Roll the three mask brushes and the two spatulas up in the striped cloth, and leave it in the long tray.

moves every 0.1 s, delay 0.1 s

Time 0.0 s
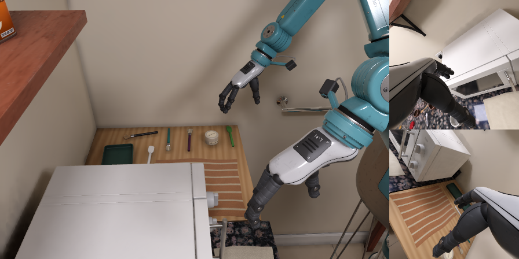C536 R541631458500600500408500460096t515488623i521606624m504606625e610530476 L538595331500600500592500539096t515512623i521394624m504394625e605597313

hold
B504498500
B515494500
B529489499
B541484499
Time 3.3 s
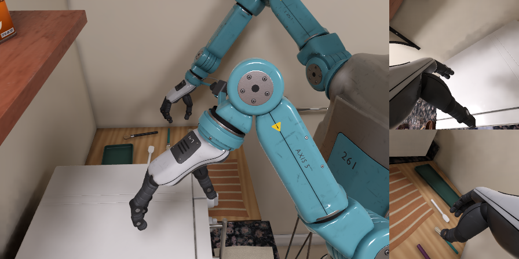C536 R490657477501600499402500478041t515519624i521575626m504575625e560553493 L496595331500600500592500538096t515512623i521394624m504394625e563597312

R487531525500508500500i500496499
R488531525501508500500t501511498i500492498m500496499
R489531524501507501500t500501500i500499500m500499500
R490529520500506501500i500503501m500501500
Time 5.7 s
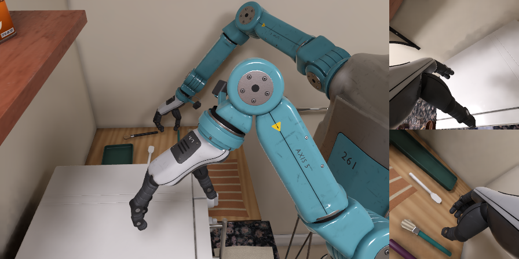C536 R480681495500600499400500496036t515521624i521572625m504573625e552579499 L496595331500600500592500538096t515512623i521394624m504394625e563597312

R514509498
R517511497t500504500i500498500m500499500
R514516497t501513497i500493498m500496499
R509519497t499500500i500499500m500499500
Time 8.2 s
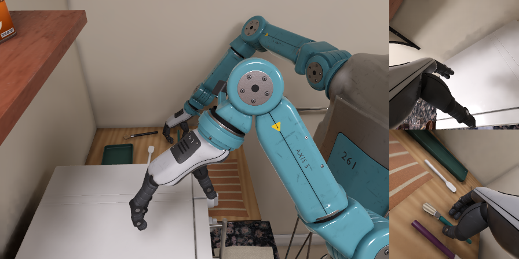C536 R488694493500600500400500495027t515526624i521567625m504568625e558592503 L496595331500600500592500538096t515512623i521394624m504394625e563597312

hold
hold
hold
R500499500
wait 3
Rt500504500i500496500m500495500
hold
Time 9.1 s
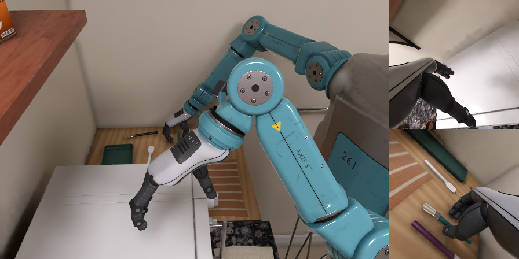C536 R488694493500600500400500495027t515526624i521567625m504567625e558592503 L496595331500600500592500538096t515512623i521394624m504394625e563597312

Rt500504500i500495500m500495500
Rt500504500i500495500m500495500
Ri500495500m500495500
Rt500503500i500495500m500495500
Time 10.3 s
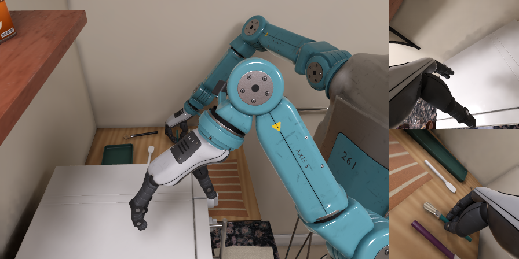C536 R488694493500600500400500495004t515535624i521553625m504554625e558591503 L496595331500600500592500538096t515512623i521394624m504394625e563597312

Rt500504499i500498499m500498499
R500501500
R500499499t500501500i500499500m500499500
R500495499
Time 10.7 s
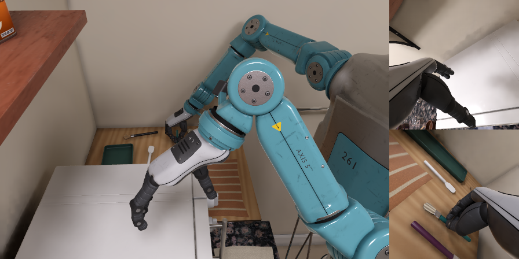C536 R488693493500600500400500495000t515539623i521552624m504552624e558591503 L496595331500600500592500538096t515512623i521394624m504394625e563597312

R500490499500501500500
R502486496t501502500i500497499m500499500
R504485491t501504499m500498499
R500500500t500500502i500499501m500499501
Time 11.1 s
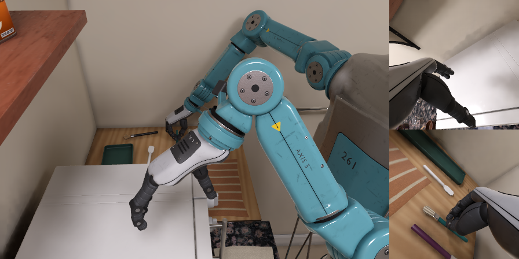C536 R488689492500600500400500496000t515540623i521551625m504551624e559587504 L496595331500600500592500539096t515512623i521394624m504394625e563597312

Rt500501502
Rt500502501i500499500
Rt500503499i500497499m500499500
R500500500t501506498i500496498m500498499
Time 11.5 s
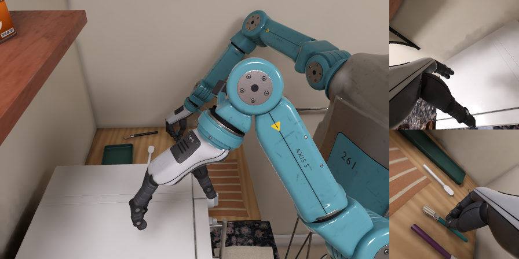C536 R488690492500600500400500496000t515540625i521550626m504551625e559587504 L496595331500600500592500538096t515512623i521394624m504394625e563597312

Rt501510497i500495498m500497499
Rt502512496i499494497m500497498
Rt501508497i499497498m500499499
Rt502507498i500499499
Rt502511496i500496498m500499499
Rt502513496i500495498m501498499
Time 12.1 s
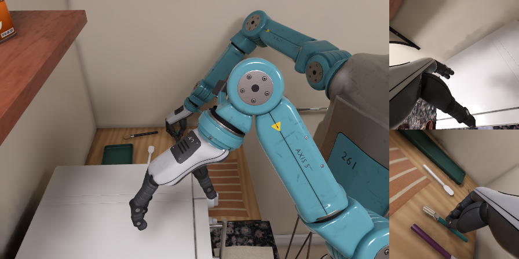C536 R488690492500600500400500496000t514540624i521548625m504549624e559588504 L496595331500600500592500538096t515512623i521394624m504394625e563597312

Rt502511497i499498499
Rt502497501i500511503m501494494
Rt501479503i499535504m501488475
Rt498456500i496551500m501491459
Rt499460499i496543498m501499461
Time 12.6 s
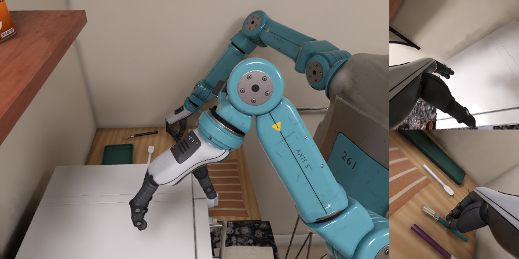C536 R488690492500600500400500496000t515535626i521557627m505543616e559588504 L496595331500600500592500538096t515512623i521394624m504394625e563597312

Rt501470497i495526496
Rt502483497i497516496
Rm500502497
Ri500506498m500502497
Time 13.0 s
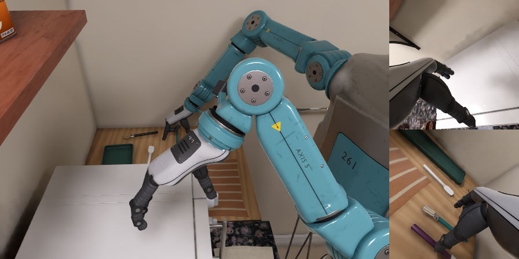C536 R488690492500600500400500496063t515492624i516600626m506541577e559588504 L496595331500600500592500538096t515512623i521394624m504394625e563597312

hold
Rt500502501i500496501
Rt500508501i500490501
Rt500513501i500488501
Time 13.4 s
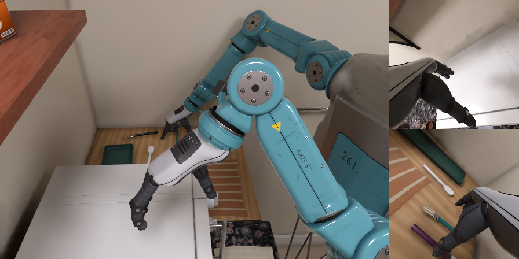C536 R488690492500600500400500496069t515489623i515603625m506543574e559588504 L496595331500600500592500538096t515512623i521394624m504394625e563597312

Rt500513501i500491499
Ri500491491
Ri500490485
Rt500500497i501490483
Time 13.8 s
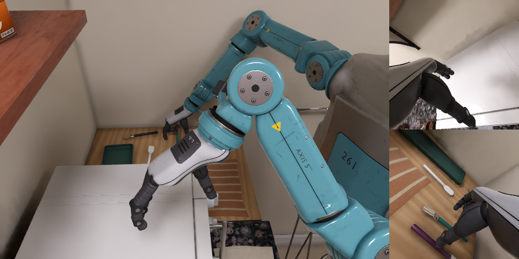C536 R488690492500600500400500496047t515504626i515587624m506543574e559588504 L496595331500600500592500538096t515512623i521394624m504394625e563597312

Rt500504493i501491490
Rt500509486i501490496
Rt500511483i501490499
Rt501510488i501495500
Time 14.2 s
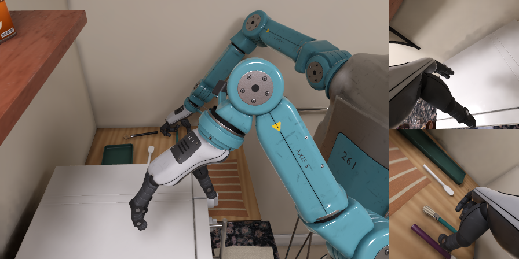C536 R488690492500600500400500496034t516509619i516574608m506543574e559588504 L496595331500600500592500538096t515512623i521394624m504394625e563597312

Rt501510494i501495500
Rt501510498
Rt500503499i500499499
Rt500500499i500497499m500500498
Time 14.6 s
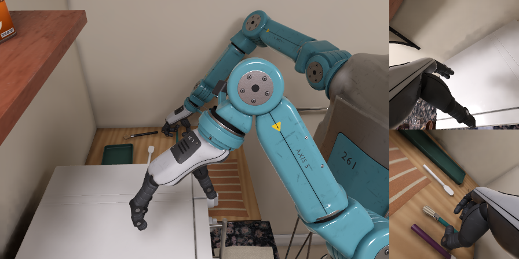C536 R488690492500600500400500496018t517522607i518566608m506543574e559588504 L496595331500600500592500538096t515512623i521394624m504394625e563597312

Rt500499500i499500500m501500500
Rt501503500m500500501
Rt501504500m500500501
Rt500503500
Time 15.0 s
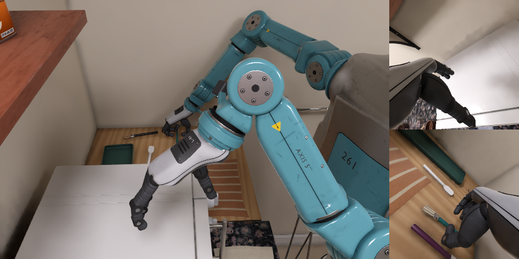C536 R488690492500600500400500496016t517524606i517566607m506543574e559588504 L496595331500600500592500538096t515512623i521394624m504394625e563597312

Rt500502499i501497499m500500499
Rt500502500i500499500m500501500
Ri500498500
Ri500501501m500500501
Ri500501500
hold
